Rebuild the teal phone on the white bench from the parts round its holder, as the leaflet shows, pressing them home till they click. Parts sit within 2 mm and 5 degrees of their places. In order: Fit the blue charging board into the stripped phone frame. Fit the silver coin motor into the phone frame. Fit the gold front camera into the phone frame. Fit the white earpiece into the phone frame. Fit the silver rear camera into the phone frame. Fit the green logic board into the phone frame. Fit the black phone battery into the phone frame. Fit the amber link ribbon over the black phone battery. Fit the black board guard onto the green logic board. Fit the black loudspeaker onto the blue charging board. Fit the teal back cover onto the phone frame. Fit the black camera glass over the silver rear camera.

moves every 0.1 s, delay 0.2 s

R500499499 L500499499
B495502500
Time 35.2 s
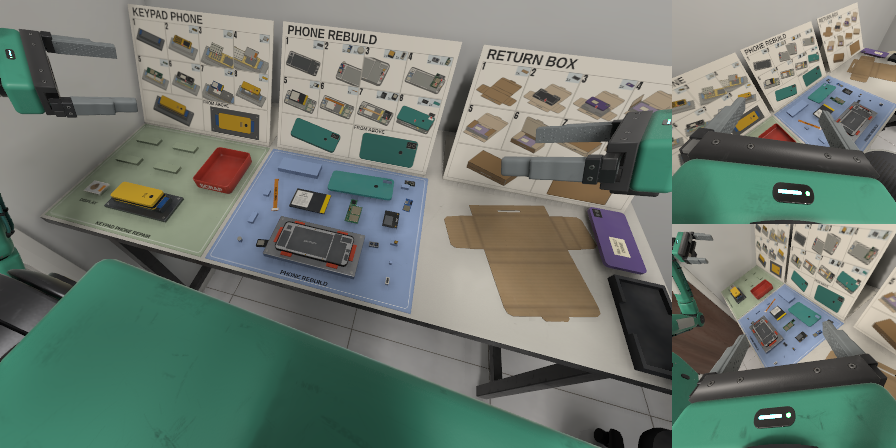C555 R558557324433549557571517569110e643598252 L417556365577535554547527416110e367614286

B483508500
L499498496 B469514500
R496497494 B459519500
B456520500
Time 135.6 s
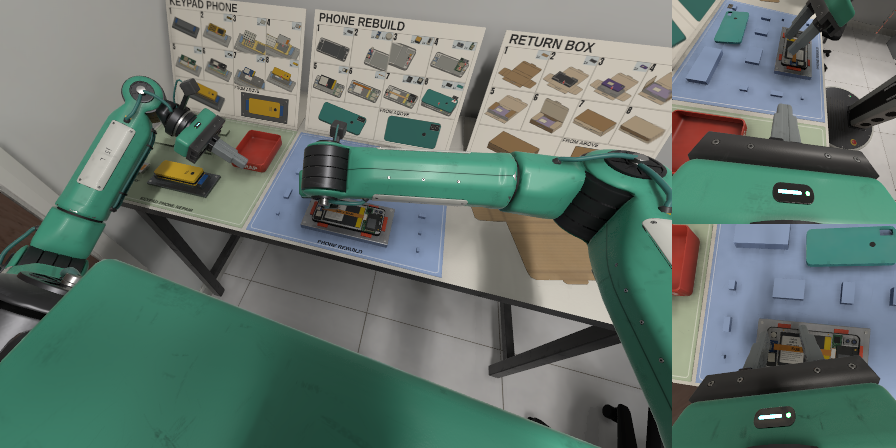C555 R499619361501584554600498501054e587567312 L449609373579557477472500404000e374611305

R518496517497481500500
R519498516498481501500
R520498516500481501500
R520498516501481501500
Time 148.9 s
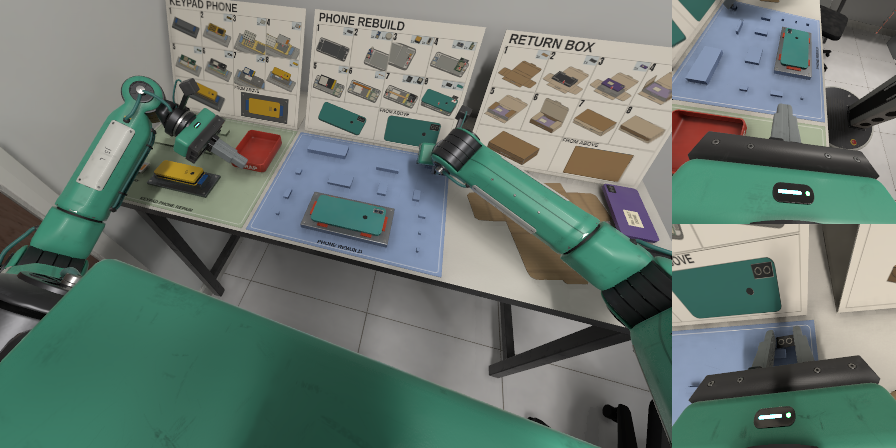C555 R566630401513571570598500482027e616596289 L449609373579557477472500404000e374611305

R501500499500500500496
R501500499500500500509
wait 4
R501493499
R500485498
R498475496
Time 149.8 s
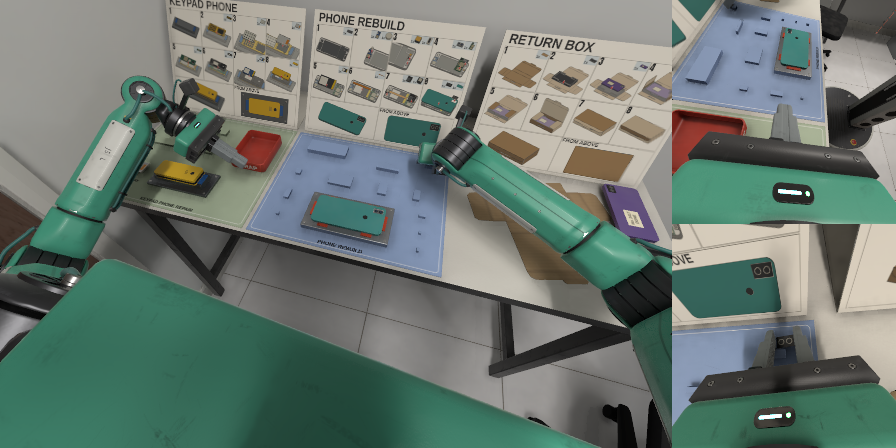C555 R567630401513571569598500482027e616596289 L449609373579557477472500404000e374611305

R494470491
R483474479501501500500
R473483468500502501500e500499500
R469489462500502500500
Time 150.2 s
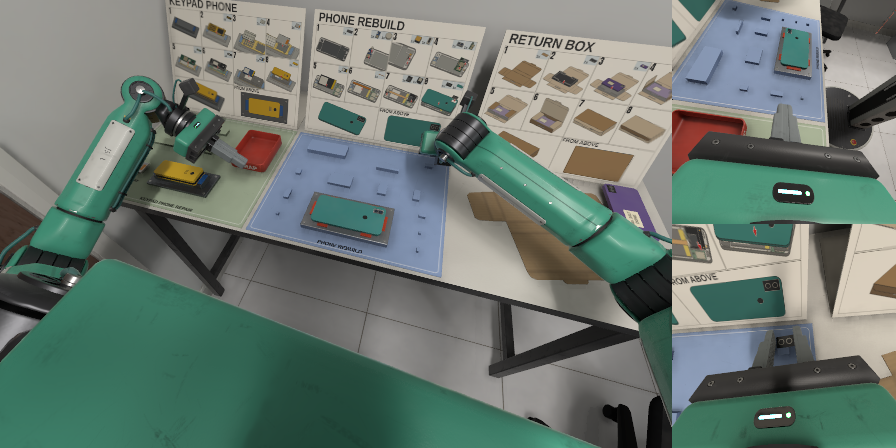C555 R564620398513571569598500481027e617592290 L449609373579557477472500404000e373611305

R468491461500502500500
R466494460500502500500 L501499499
R467495461500502500500e489504506
R466497460500503500500e492491511
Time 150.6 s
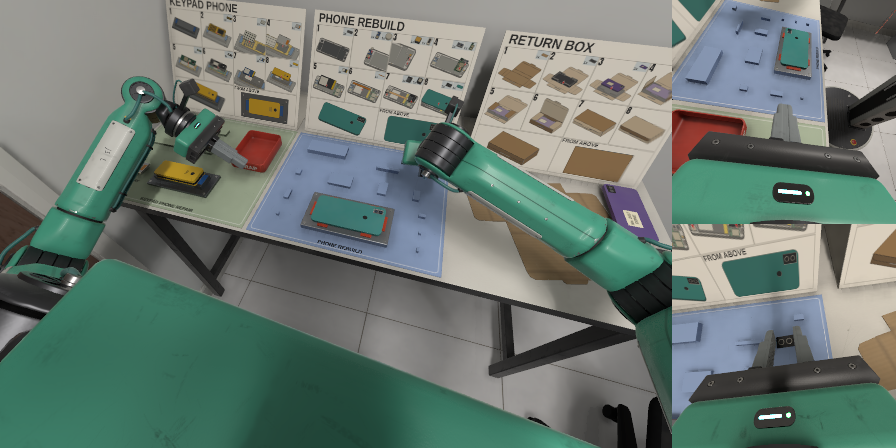C555 R551616383515571569598501479027e616593290 L449609373579557477472500404000e374611305

R466499460e493476517
R466501460499502500500e492469520
R467503461499502501500e486467522
R470506465500502500500e483471521
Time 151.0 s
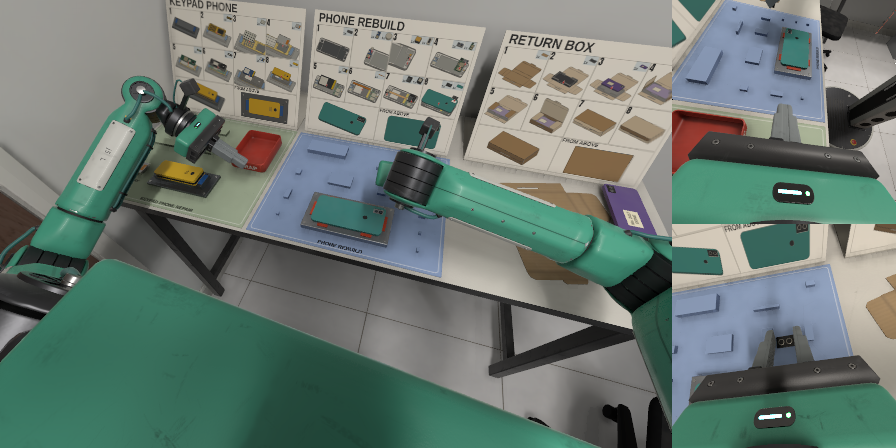C555 R537615366517570569597500475027e613590294 L449609373579557477472500404000e374611305

R475508472e482476518
R486511485499501500500e487479513
R496513497e495484507
R500509501e498492503
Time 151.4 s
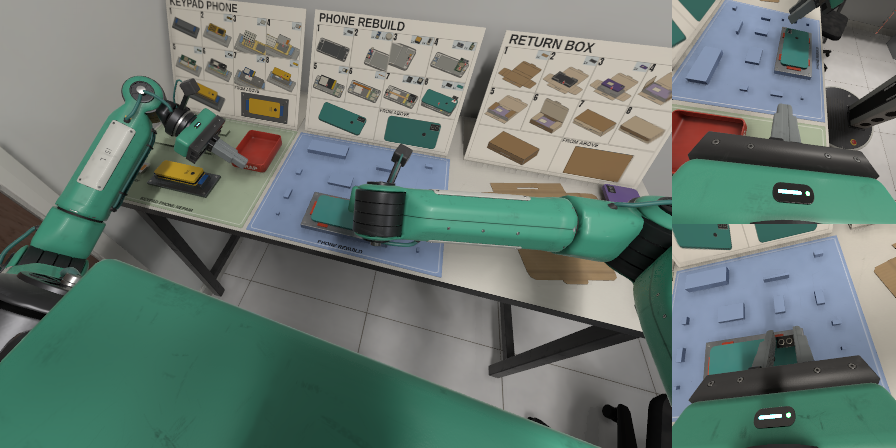C555 R525618353519570569596500473027e607578302 L449609373579557477472500404000e374611305

Re500497501
hold
R501498499
hold
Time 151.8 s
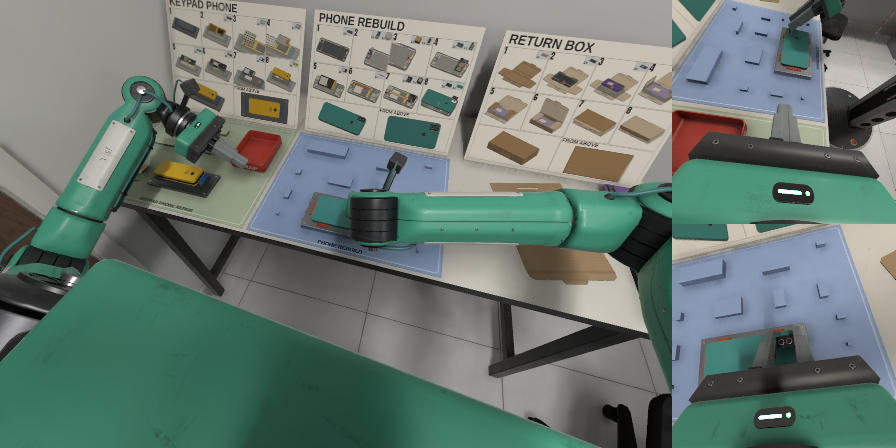C555 R524621353519571568596500473027e605573304 L449609373579557477472500404000e374611305

hold
R501502501
R502505502501500500500
R502507503
R502506502501501499500
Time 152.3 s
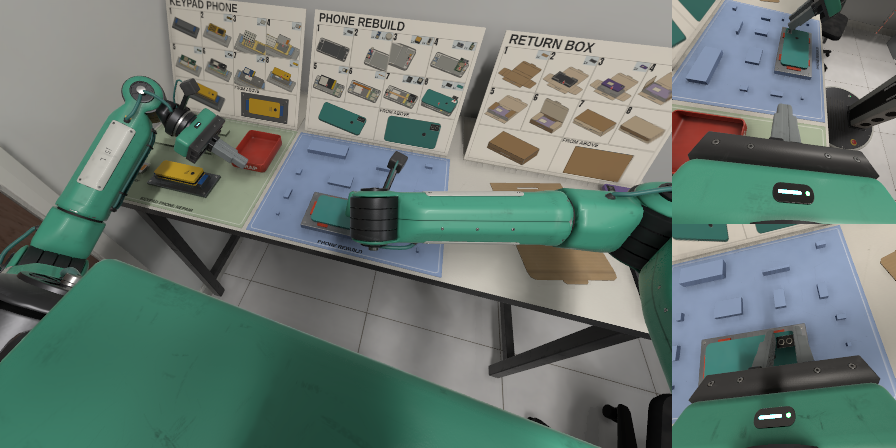C555 R525622354519571568596500473027e605573304 L449609373579557477472500404000e374611305

R501503501
R500500499501500500515
R500499499500500500503
R501500499500500500500
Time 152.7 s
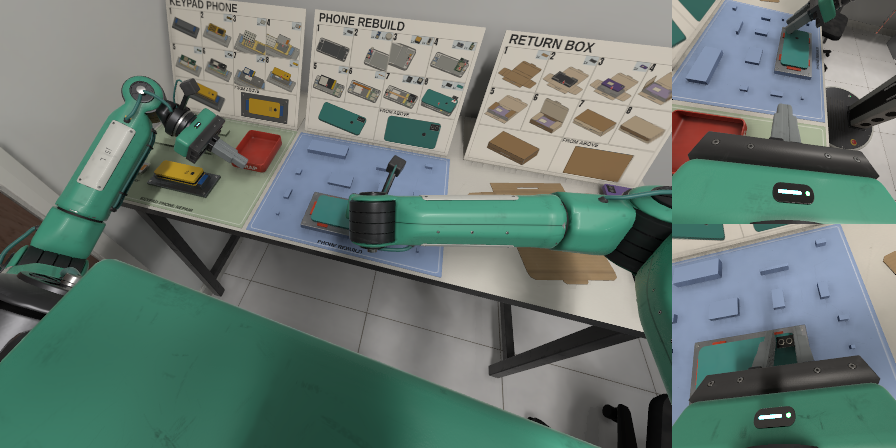C555 R525624355521570568596500472027e605575304 L449609373579557477472500404000e374611305

hold
hold
hold
hold
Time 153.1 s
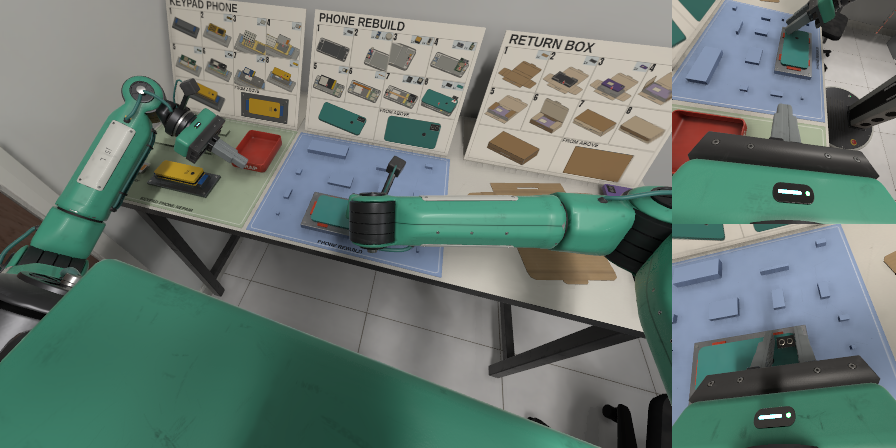C555 R525624355520570569596500472030e605575304 L449609373579557477472500404000e374611305

hold
R500496497
R500494496
R500495497
R501497498
hold
R501499499500500500470
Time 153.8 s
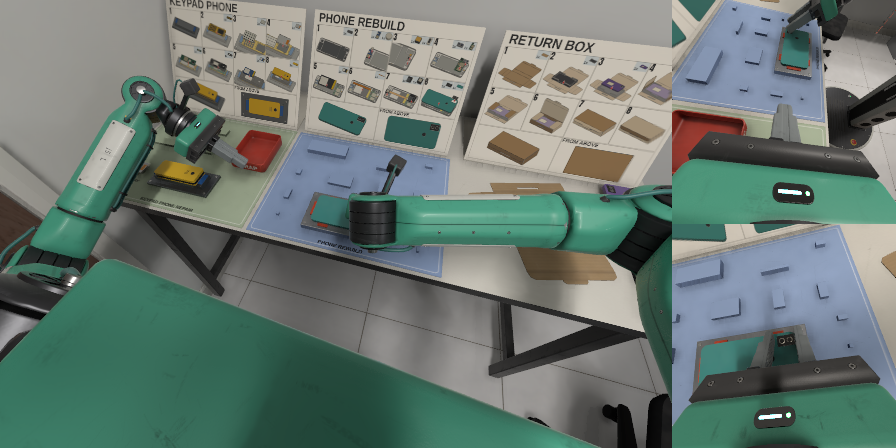C555 R525623354520570569596500472030e605574304 L449609373579557477472500404000e374611305

hold
hold
hold
R500500499
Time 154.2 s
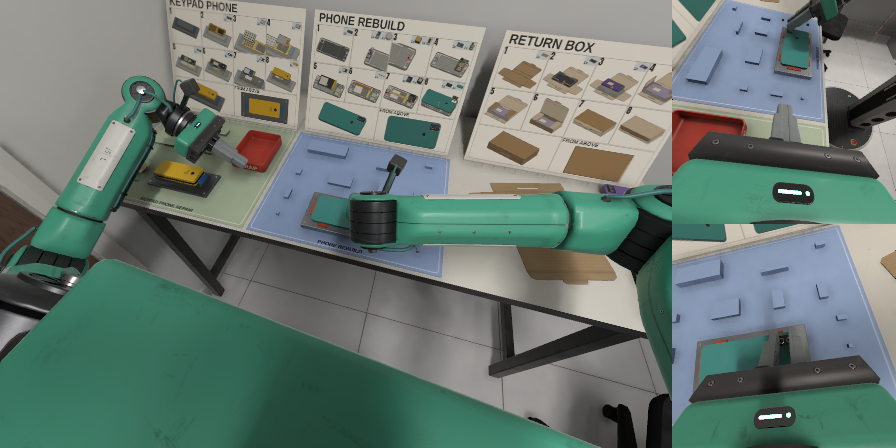C555 R525623354520570569596500472004e605574304 L449609373579557477472500404000e374611305

R500502499
R500504499
R501504499
R501503498
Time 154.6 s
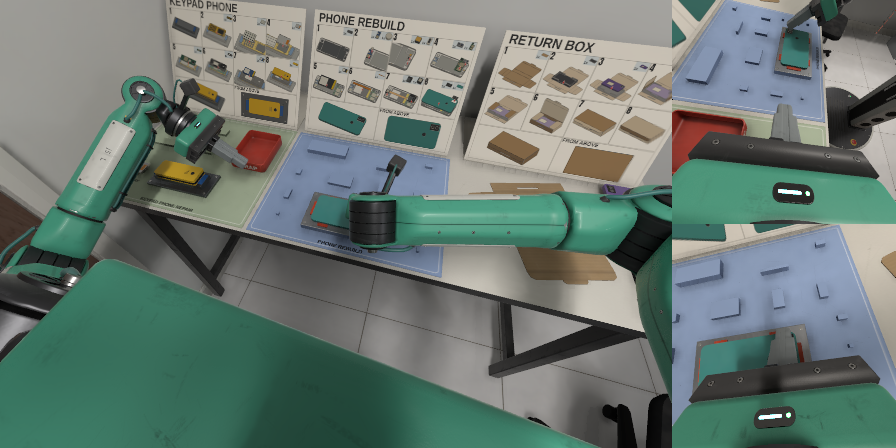C555 R525623354520570569596500472000e605574304 L449609373579557477472500404000e374611305

hold
hold
hold
R500494495499499500500 L500499499500500500540
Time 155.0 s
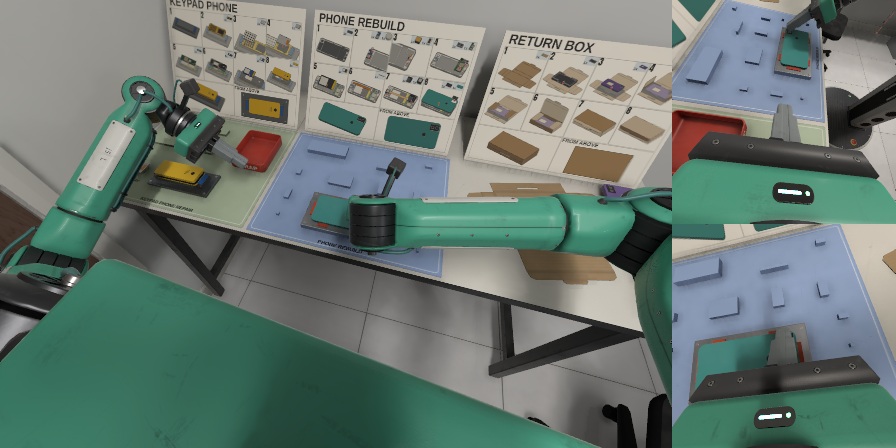C555 R525624354520570569596500472000e605575304 L449609373579557477472500404000e374611305

R500486492498497500500 L500499499500500500540
R504482491496491501500 L501498499500500500540
R508483491494486501540 L501498498500500500540
R510487493493483500540e529481486 L501499498500500500524
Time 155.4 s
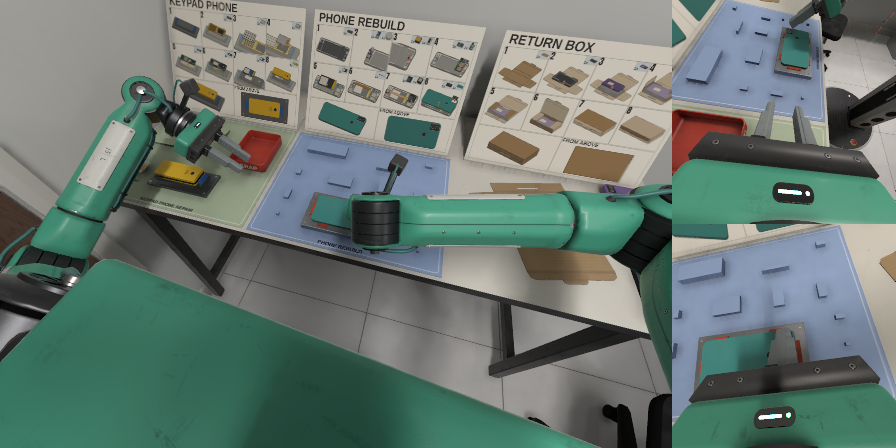C555 R525621352518571568597499476000e606574304 L449609373579557477472500404039e374611305

R510491496493483500540e528482485
R510493496493483500540e528486483 L500499499
R511493496494482500524e525488482
R512493495495482500500e527487480
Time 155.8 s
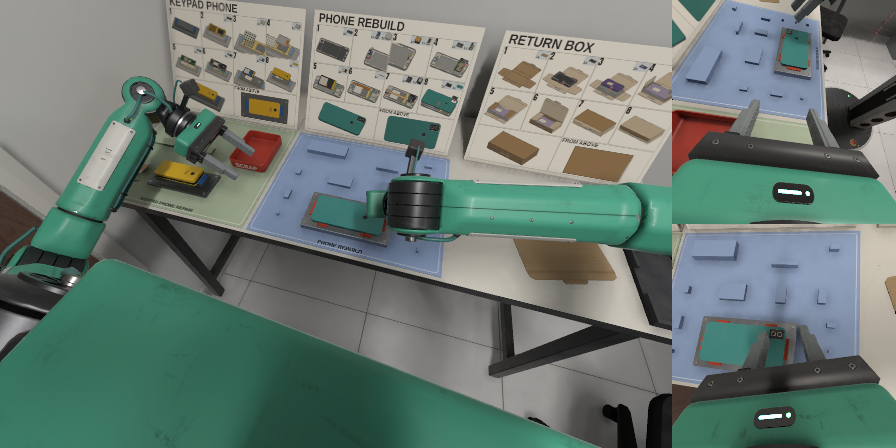C555 R529616350501578563600499500057e617566298 L449609373579556477472500404070e374611305

R512492495497482500500e524489480
R511493495498482500500e523489480
R511493495499481501500
R512492495500481501500
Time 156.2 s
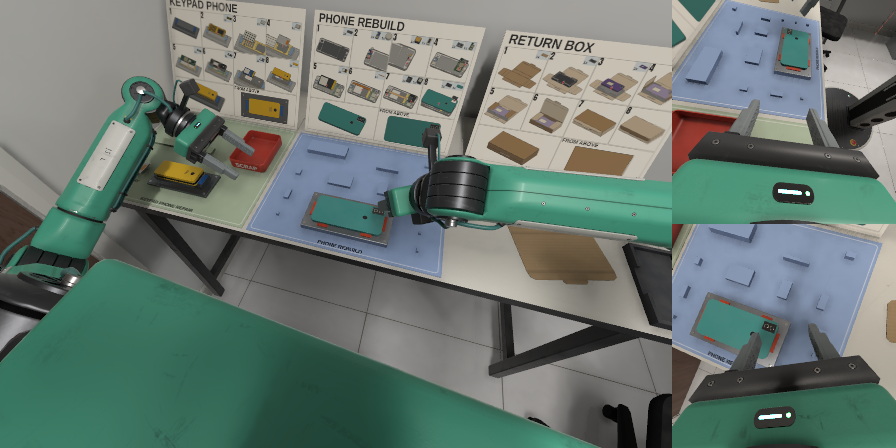C555 R533613348485582556596499527070e628561290 L449609373579556477472500404070e374611305

R512492494501482501500
R512492494501482501500
R512493494502481502500
R512493494503482504500
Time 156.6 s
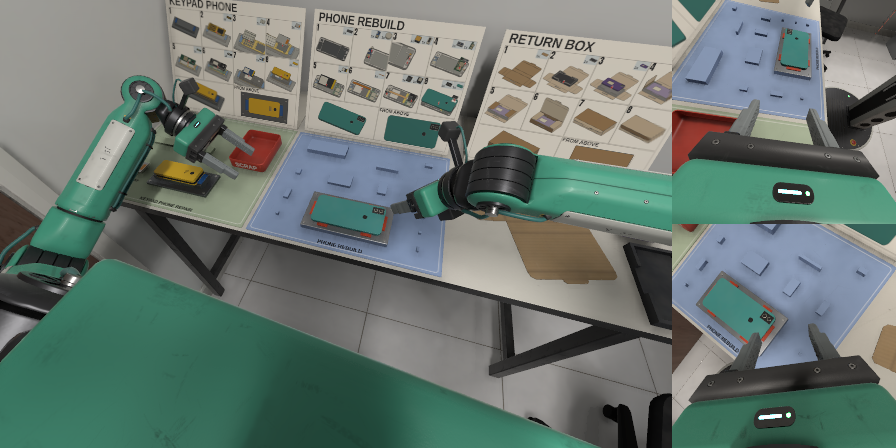C555 R538610346469581550585500552070e637557280 L449608373579556477472500404070e373611305

R512493494504482505500e516496476
R511492494504482505500e515498477
R511492495504483506500
R511493495505483507500
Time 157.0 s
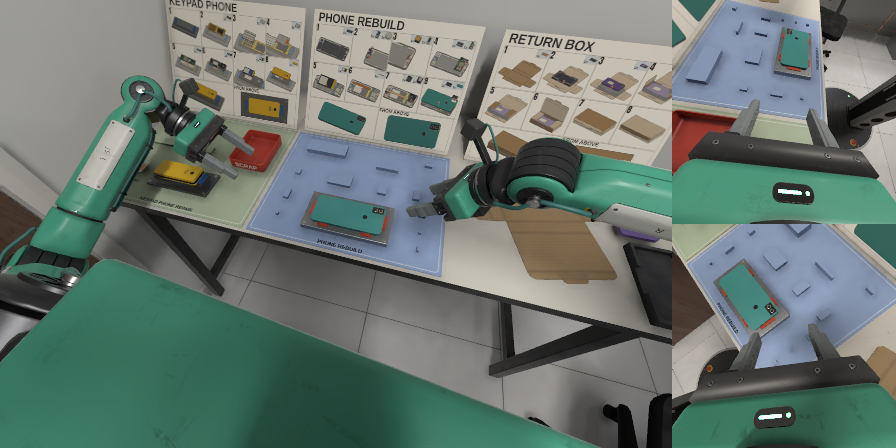C555 R543607344452577543568501574070e645555270 L449608373579556477472500404070e373611305

R512493494505484507500
R511493494505484507500
R511494494505484508500
R510494494505485508500
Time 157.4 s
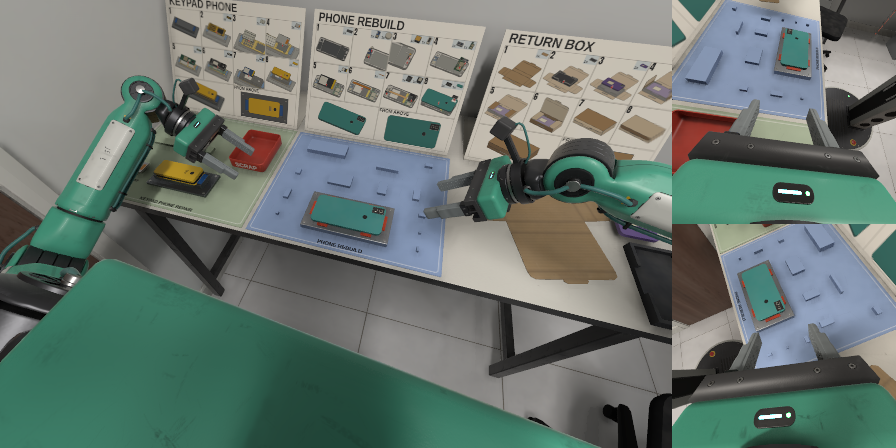C555 R548604343435568534548502588070e650558261 L449608373579556477472500404070e373611305

R508494495504486508500
R505496497503492505500
hold
hold
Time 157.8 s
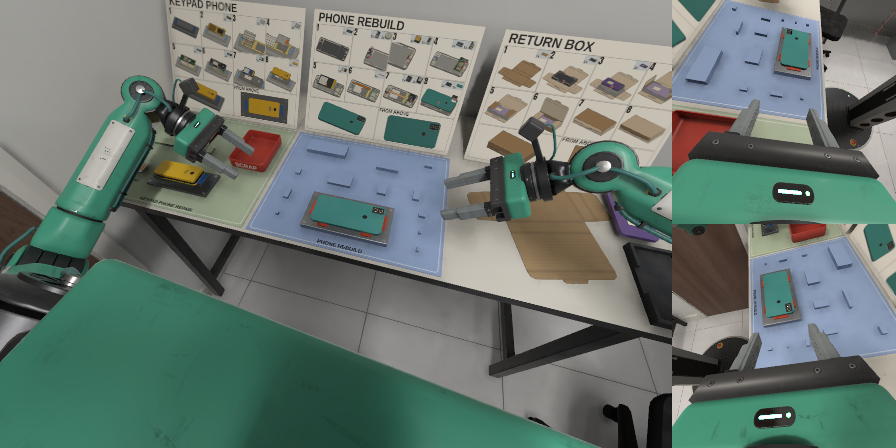C555 R552602341422558523529500596070e651566255 L449608373579556477472500404070e373611305

L500499499
R500500499500499500500
hold
hold
hold
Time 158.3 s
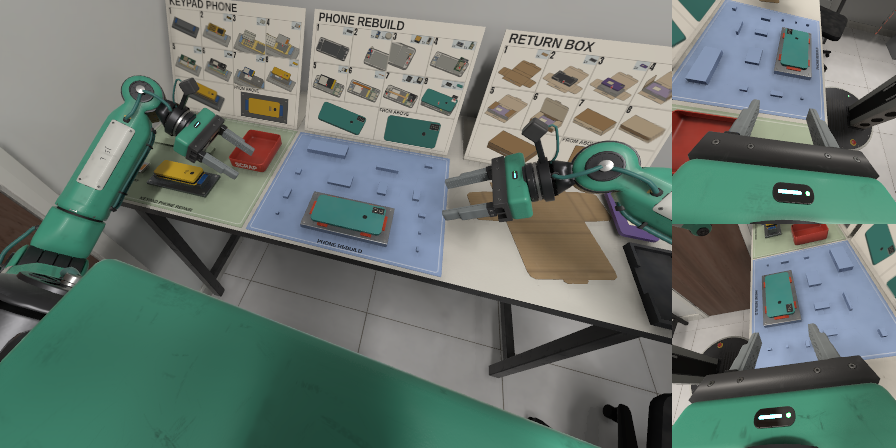C555 R552602341421557523528500596070e651568254 L449608373579556477472500404070e373611305

hold
hold
hold
hold
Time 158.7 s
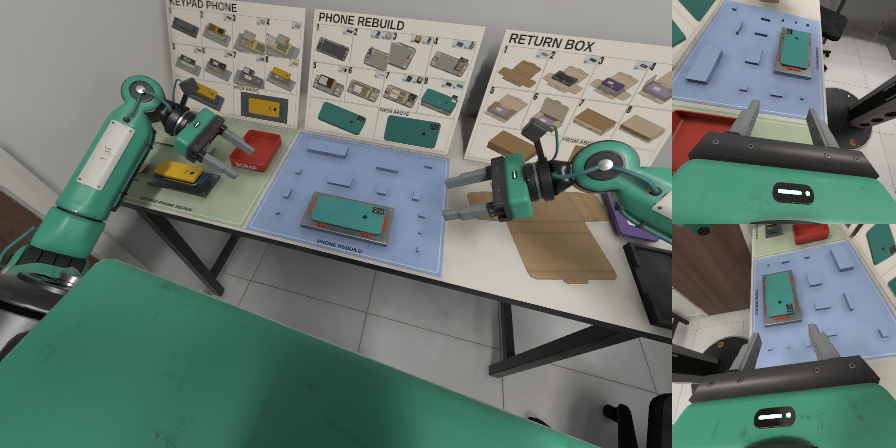C555 R552602341421557523527500596070e651568255 L449608373579556477472500404070e373611305

hold
hold
hold
hold
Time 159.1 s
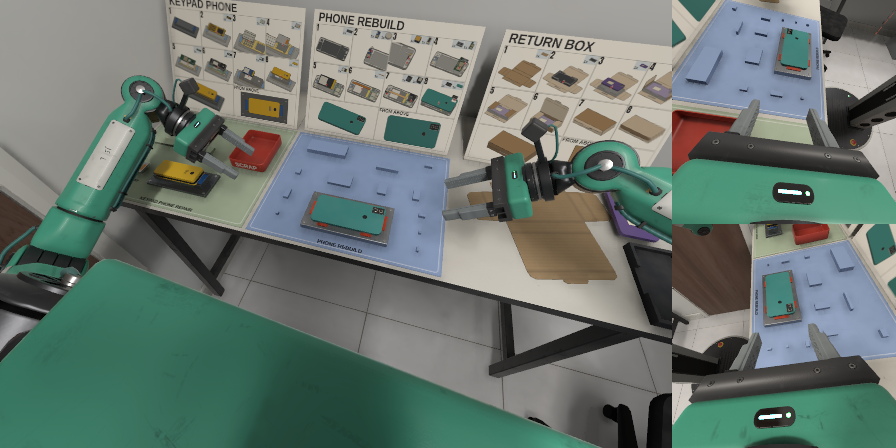C555 R552602341421558523527500596070e651568255 L449608373579556477472500404070e373611305

done
